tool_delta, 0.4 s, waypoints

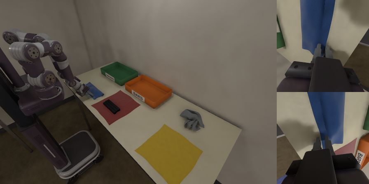R -446 737 894, 35 88 33, 64 -48 61, 17. L -564 737 1014, 35 88 33, -64 48 -61, 16. Base. Camera 760, -2 62 78, 100 3 0

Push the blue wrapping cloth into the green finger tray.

R500499487504500500502 L499500488497500500504 B500500500
